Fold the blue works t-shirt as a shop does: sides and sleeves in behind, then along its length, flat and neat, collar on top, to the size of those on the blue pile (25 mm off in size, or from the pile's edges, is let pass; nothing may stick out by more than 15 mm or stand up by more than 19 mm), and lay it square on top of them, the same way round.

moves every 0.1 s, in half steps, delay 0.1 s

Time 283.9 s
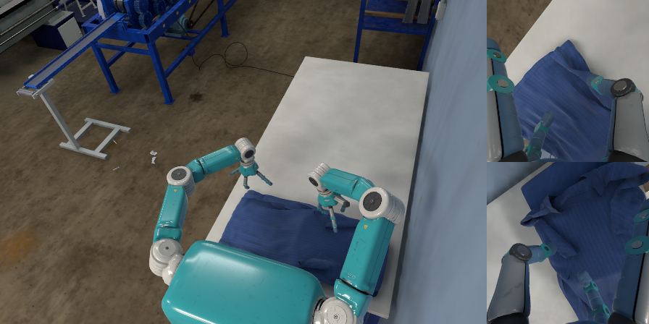C548 R553799453529596494404529504045t500471623i597500608m500529623r405500609e571718398 L471816511502600505538495592060t500539624i595500610m500465624r405500610e411759467

R490520524499468508500 L500524504505500498500t500494500m500504500
R490520524499468508500 L500524506505500498500t500497499i501500499m500505499r499500499
R490520524499468508500 L500524506505500498500t500492497i499500500m500513496r501500500
R490520524499468508500 L500524504505500498500t500499500i502500498m500500501r498500498
R490520524499468508500 L502524505506500496500i503500497m500497501r497500497
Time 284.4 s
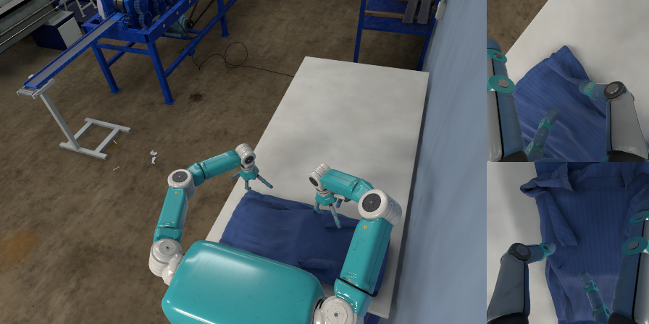C548 R550805460522598500406521474047t500470623i595500610m500530623r404500608e572726401 L471824513504599510538490592038t500527622i594500611m500476622r406500611e410763466

R490520524499468508500 L500524504i503500497m500494502r497500497
R491520522500468506500 L499518502503500499500i503500497r497500497
R492522519501470503500 L500514500
R493522517502470501500 L501512498
R492522519501470503500 L498512499
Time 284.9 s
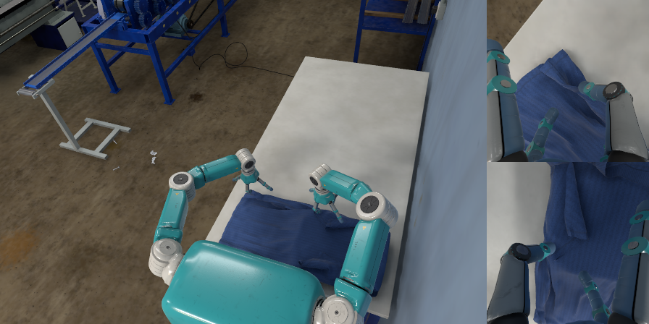C548 R548812467515599504417515446047t500470623i595500610m500530623r404500608e571733404 L472830514505599513538486591041t500528623i593500611m500473623r407500611e410766466

R492520519501468503500 L498512499
R492522519501468503500 L499512497
R493522517504470502500 L501512498
R493522517504470502500 L500512500
R492520519501470503500 L499510497
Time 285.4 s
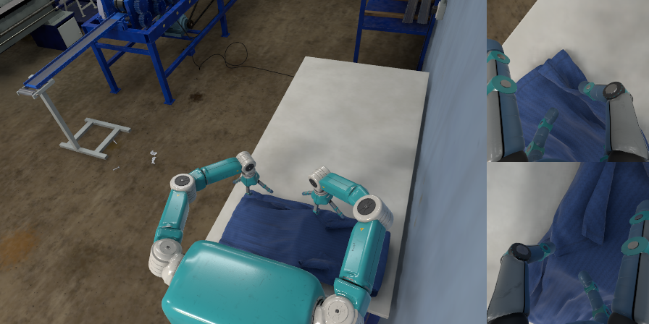C548 R546819472511599509436514424047t500470623i595500610m500530623r404500608e570740407 L471834514505599513538486591042t500528623i593500611m500473623r407500611e411768466

R492522519501470503500 L499512497
R492522519502470501500 L498512499
R493520517502472501500 L501510498
R496510509501482503500 L501504498
hold
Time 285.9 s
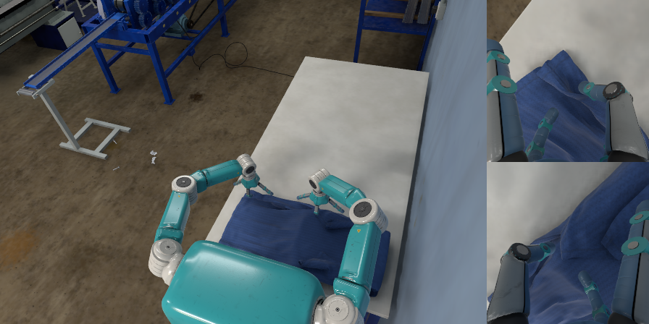C548 R544825478506599512460514409047t500470623i595500610m500530623r404500608e568747409 L472838514505599513538486591042t500528623i593500611m500473623r407500611e412770465

R501496498
hold
hold
hold
hold
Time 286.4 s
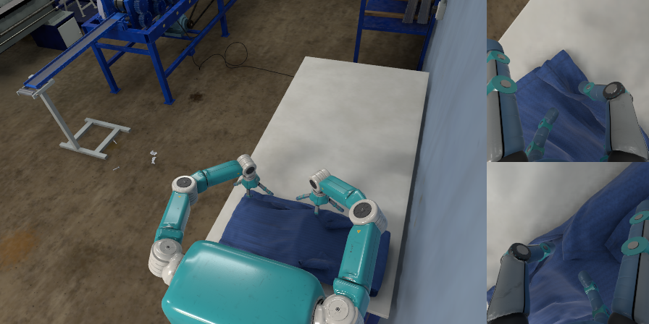C548 R544826478505599513462514408047t500470623i595500610m500530623r404500608e569748409 L472838514505599513538486591042t500528623i593500611m500473623r407500611e412771465

hold
hold
R498516499498500499500 L499516497
R498534499497502501500 L497534497
R497542497496502500500 L495542496500502500500
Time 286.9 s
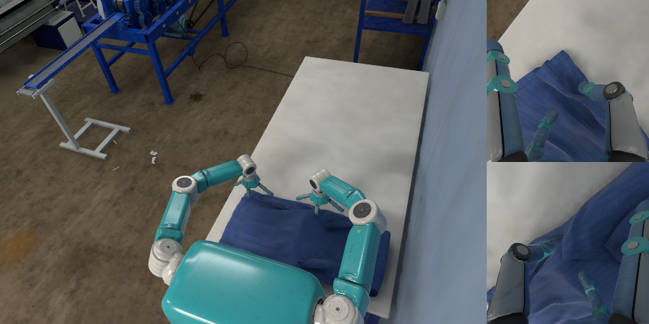C548 R544827478505599512462513408047t500470623i595500610m500530623r404500608e568749409 L472840514505599513538486591042t500528623i593500611m500473623r407500611e412771465

R496536498497500501500 L495538496
R498520499 L497522497
R498504499500500500500
L499498497
L499498497
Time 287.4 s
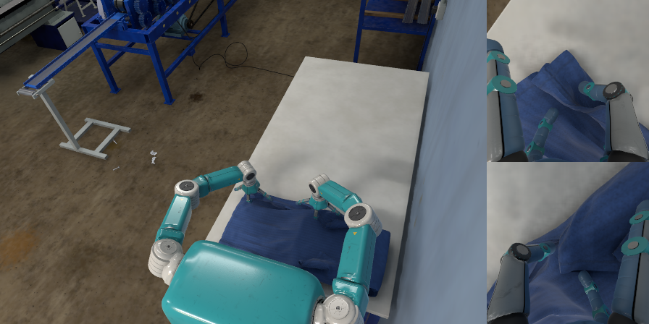C548 R543835478504599510461511408047t500470623i595500610m500530623r404500608e566755410 L471848514505599513539486591042t500528623i593500611m500473623r407500611e413776464

hold
hold
L501498498
R499500497 L501502498
R501502498 L498504499
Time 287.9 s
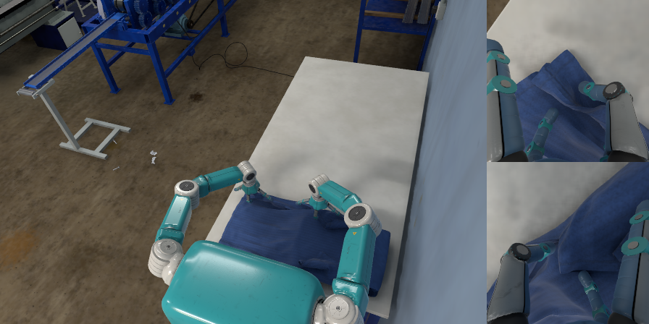C548 R543835478505599510461511408047t500470623i595500610m500530623r404500608e566755410 L471848514505599513539486591042t500528623i593500611m500473623r407500611e413776464

R501504498 L498504499
R499504497 L501504498
R499504497 L502504496
R501496498 L499496497
hold
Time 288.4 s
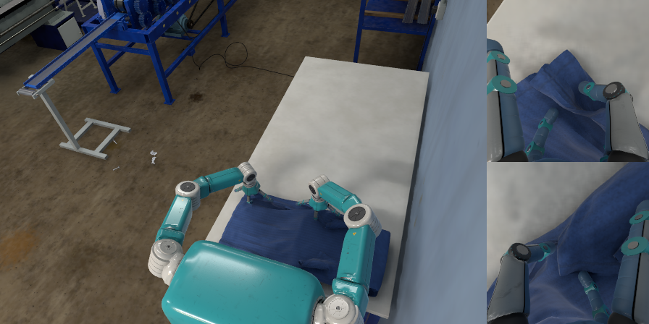C548 R543837478505599510461511408046t500470623i595500610m500530623r404500608e566756410 L471850514505599513539486591042t500528623i593500611m500473623r407500611e414777464

hold
R499498497m500501500
hold
hold
R498498499499500502500t500503500m500499500 L501500498t500498500m500503500r497500497
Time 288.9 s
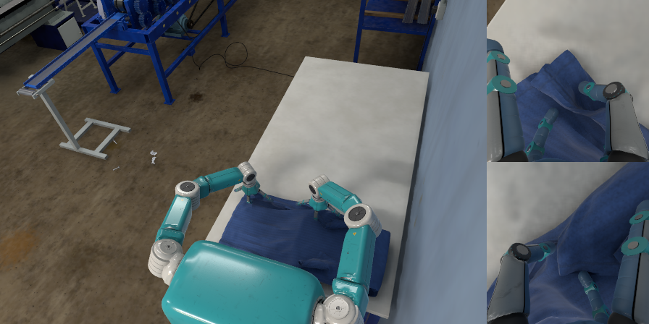C548 R543836478505599510461511408046t500470623i595500610m500530623r404500608e566756410 L471850514505599513539486591042t500528623i593500611m500473623r407500611e413776464

Rt500505500m500496500 L501504498t500495500m500505500
Rt500505500 Lm500505500
Rt500505500m500496500 L498500499500498500500t500495500m500505500
Rt500505500m500496500 Lt500495500m500505500
R501496498t500505500m500496500 Lt500495500m500505500
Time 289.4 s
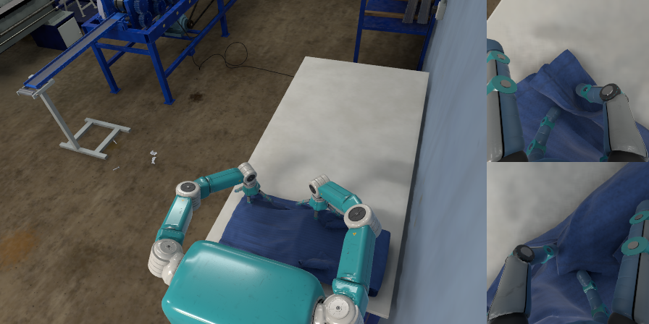C548 R543837478504600509461510408038t500475623i595500610m500526623r404500608e566756410 L471851514505599513538486591032t500522623i593500611m500477623r407500612e414777464

Rt500505500m500496500 Lt500495500m500506500
Rt500505500m500496500 Lt500495500m500506500
Rt500505500m500496500 Lt500495500m500506500
Rt500505500m500496500 Lt500495500m500506500
Rt500505500m500495500 Lt500495500m500506499
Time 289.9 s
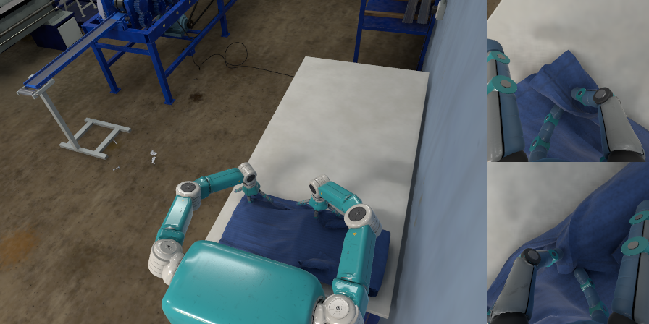C548 R543836478504600509461510408025t500483623i595500610m500521623r404500608e566756410 L471851514505599513538486591016t500515623i593500611m500485624r407500612e414777464

Rt500505500m500495500 Lt500495500m500506499
Rt500505500m500495500 Lt500495500m500506500
Rt500505500m500495500 Lt500495500m500505500
Rt500505500m500495500 Lt500495500m500505500
Rt500505500m500495500 Lt500494500m500507502
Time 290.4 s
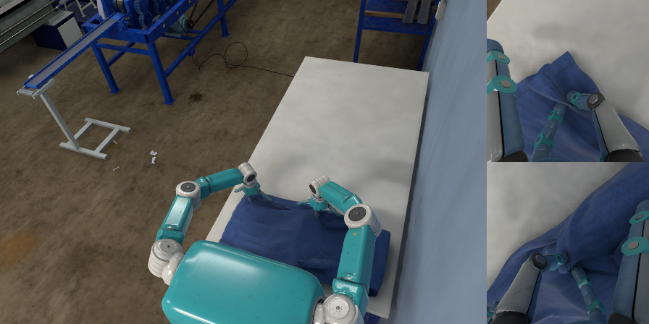C548 R543836478504599509461510408011t500491623i595500610m500515623r404500608e566756410 L471851514505599513538486591002t500508624i593500611m500492624r407500612e414777464

Rt500506500m500495500 Lt500493499m500508501
Rt500506500m500494500 Lt500492498m500510498
Rt500506499m500494499 Lt500493496i503500497m500514494r497500497
Rm500493499 Lt500488493i501500499m500521490r499500499
Rm500491500 Lt500486492i497500502m500524488r502500502
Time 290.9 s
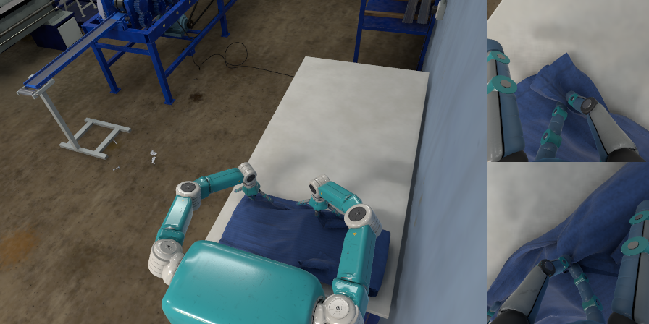C548 R543836478504599509461510408000t500496625i595500610m500510625r404500608e566756410 L471851514505599513538486591000t500506626i593500611m500492628r408500612e414777464

Rt500507497i501500499m500492496r501500501 Li496500503r504500503
Rt500512494i499500501m500485491r504500503 Li496500503r504500503
R498494495503500499500t500516491i496500503m500480487r505500504 L498490495501500498500t500483490i498500502m500526486r504500503
R496484488t500516490i494500505m500477485r505500504 L494482489503500497500t500482489m500527485r504500503
R496476483503500499500i494500504r505500504 L491476485505500498500
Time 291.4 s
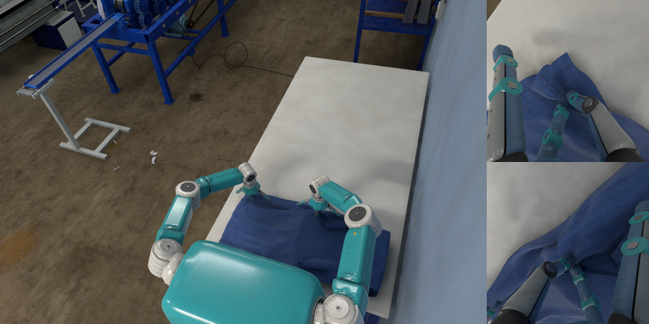C548 R543836478504599510461511408000t500498625i593500611m500510626r407500611e566755410 L471850514506599513538486591000t500507626i585500617m500494628r412500616e413777464

R494474483503500499500i495500504r505500504 L489476485505500498500i499500500r502500501
R496476483503500497500i494500504r506500504 L491476485505502498500i498500501
R496478483i494500504r506500504 L492476484505502498500i497500502
R496480488503500499500i496500502r506500504 L495482487503500497500i496500503
Ri497500502r506500503 L496490494i497500502
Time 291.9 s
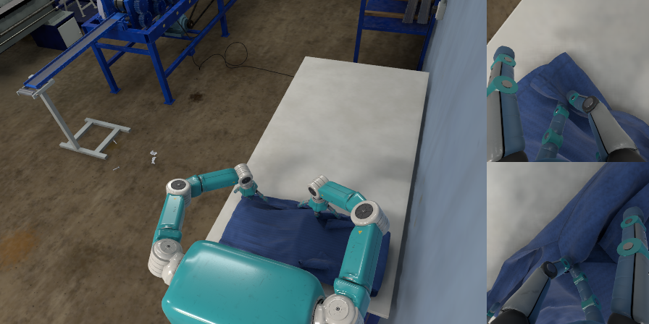C548 R542830474506599513462514409000t500498624i585500618m500510626r415500617e570749408 L469845510508598518539480590000t500507626i584500618m500494628r419500620e404773465

R499496497i497500502r506500503 Li499500500
Ri497500502 Li502500498
Ri499500500r505500502
hold
Ri500500499
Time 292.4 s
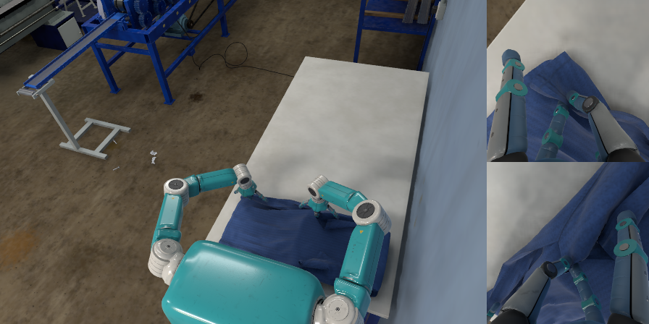C548 R542829473506599513462515409000t500498624i580500620m500510626r422500621e571747408 L468844510509598518538480590000t500507626i579500621m500494628r419500620e403773465

Ri497500501
Ri496500502 L501496498502500501500
Ri496500502
R500496496 L499496497
R497496486 L492496493503500499500
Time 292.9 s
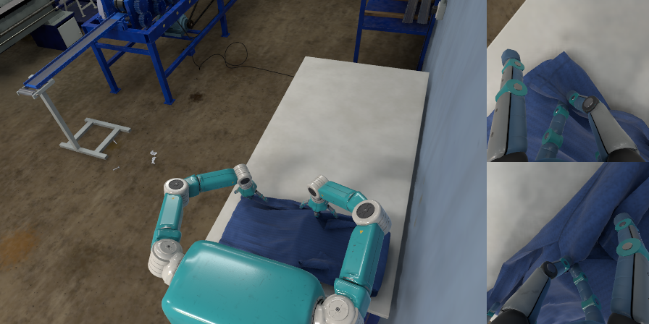C548 R542829473506599513462514409000t500498624i577500621m500510626r425500622e571747408 L468844509508598519538479590000t500507626i580500621m500494628r419500620e403773465

R494494478503500499500 L486494486505500498500
R492492473 L486492481506500496500
R494490474503500499500 L486490481505500498500
R494494474503500499500 L486492481505500498500
R494494474 L486492481505500498500
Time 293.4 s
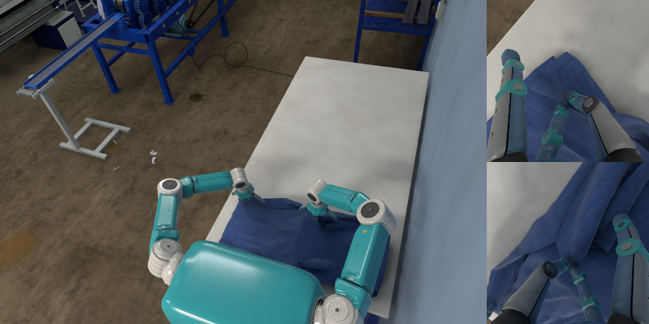C548 R541828468507599515462517409000t500498624i576500622m500510626r425500622e574744406 L465842506510597524538474589000t500507626i580500621m500494628r419500620e397772464

R492492473502500501500 L486492481507500499500
R492492473 L488492482507500499500
R494492472503500499500 L487492484505500498500
R494492474503500499500 L487492484505500498500
R492492473503500499500 L485492483505500498500
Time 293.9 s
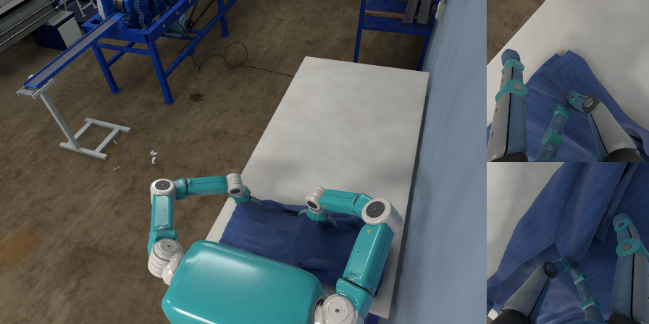C548 R539827461507598518462519409000t500498624i576500622m500510626r425500622e576740403 L462841502512595529537469587000t500507626i580500621m500494628r419500620e390771463

R494496474503500499500 L488494482505500498500
R491502475 L490502481505500498500
R488506476503500499500 L493508480505500498500
R488508476 L493510480505500498500
R488508476 L493512480505500498500
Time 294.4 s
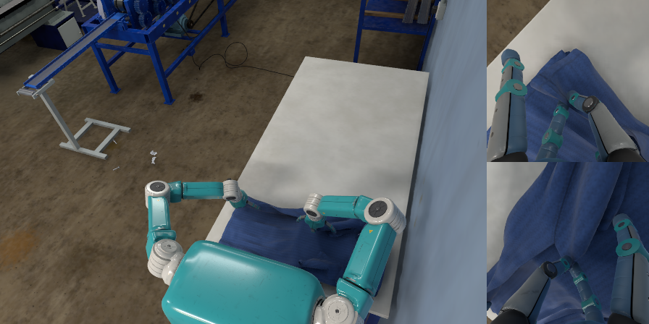C548 R537828454508598520462522410000t500498624i576500622m500510626r425500622e578737402 L459842497514593534537463586000t500507626i580500621m500494628r419500620e385771462

R490508477 L492512482505500498500
R488510476503500499500e495496502 L493510480505500498500
R488508478e492494503 L493510480505500498500
R488506478 L493510480505500498500
R488508476 L493510480505500498500
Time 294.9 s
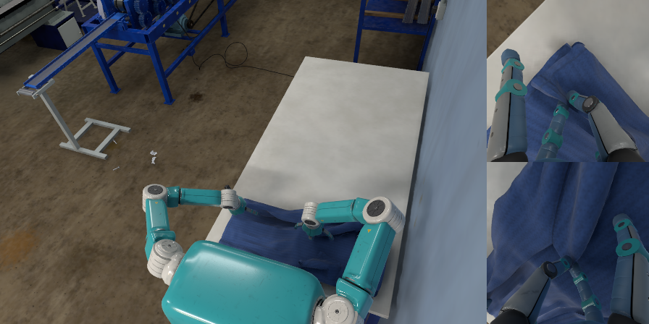C548 R534831448509597522462523410000t500498624i576500622m500510626r425500622e577737402 L458846492516591538536458584000t500507626i580500621m500494628r419500620e382774460

R489508478502500501500 L494508483505500498500
R495504487 L496504488
R498498495
hold
hold
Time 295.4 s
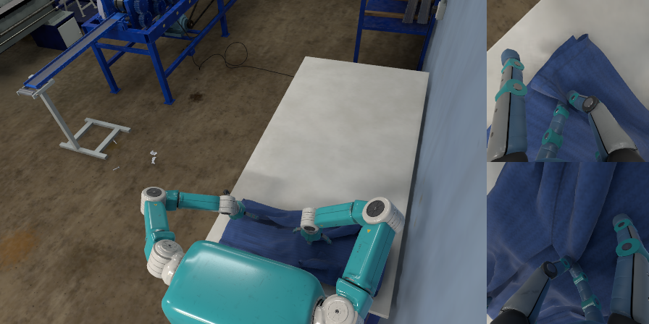C548 R532833445508597522462524411000t500498624i576500622m500510626r425500622e577737403 L457848489517590541535456583000t500507626i580500621m500494628r419500620e380776459

hold
hold
hold
R501496498
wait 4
R498496499501500498500
hold
hold
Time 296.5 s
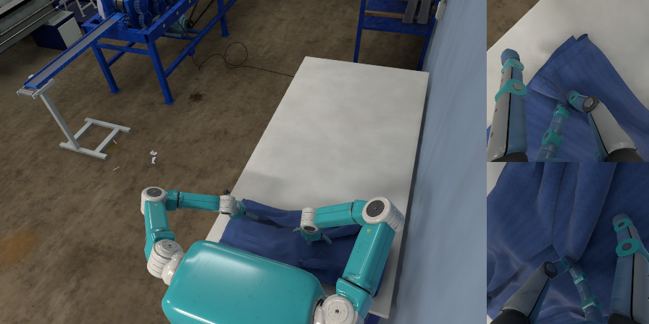C548 R532833445509597523462524411000t500498624i576500622m500510626r425500622e577737403 L457848489517590541535456583000t500507626i580500620m500494628r419500620e380776459

R501496498
hold
hold
hold
hold
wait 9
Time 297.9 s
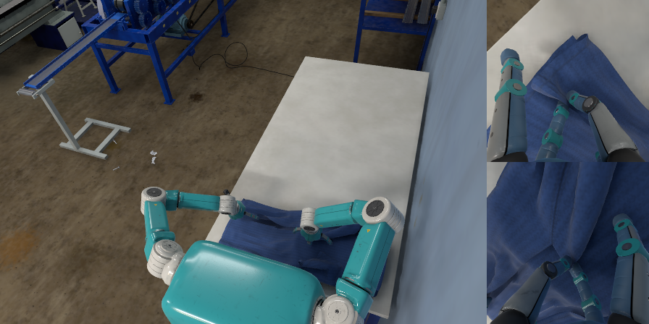C548 R532833445509597523462524411000t500498624i576500622m500510626r425500622e576737403 L457848489517590541535456583000t500507626i580500620m500494628r419500620e380776459

hold
hold
hold
hold
hold
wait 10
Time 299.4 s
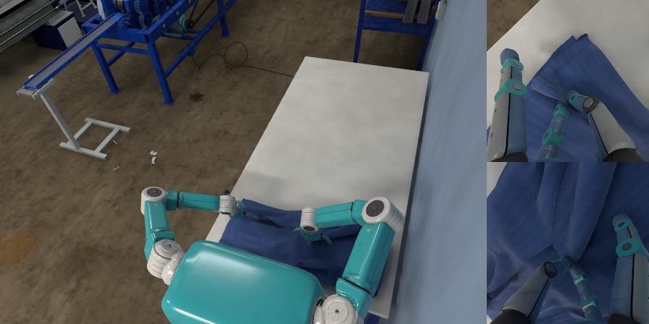C548 R532833445509597523462524411000t500498624i576500622m500510626r425500622e576737403 L457848489517590541535456583000t500507626i581500620m500494628r419500620e380776459

hold
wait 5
Rt500510493i502500499m500481488r497500499 Lt500487491i507500496m500522488
Rt500494498i510500494m500497495r489500495 Lt500502497i506500496m500503496r491500494
Rt500478500i512500493m500514498r483500490 Lt500519499i511500492m500483497r486500489
Rt500477500i515500490m500519499r486500491 Lt500521498i514500489m500477496r488500491
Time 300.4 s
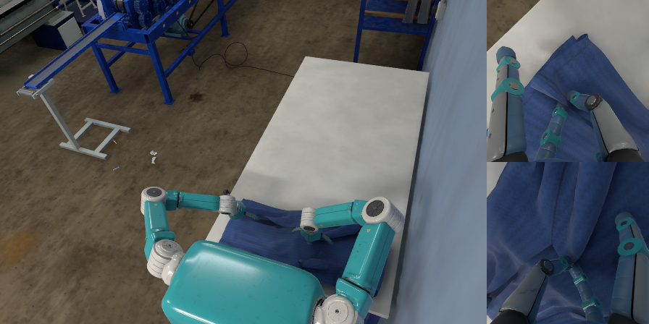C548 R532833445509597523462524411001t500495623i581500619m500510623r418500619e576737403 L457848489517590541535456583001t500509624i584500618m500495627r415500618e380776459

Rt500478499i513500491m500520500r490500493 Lt500519499i512500490m500475497
Rt500489499m500511500r493500494 Lt500508499m500485498r494500495
Li503500497r497500497
Rt500499500 Lm500498500r498500498
Ri501500499r498500498
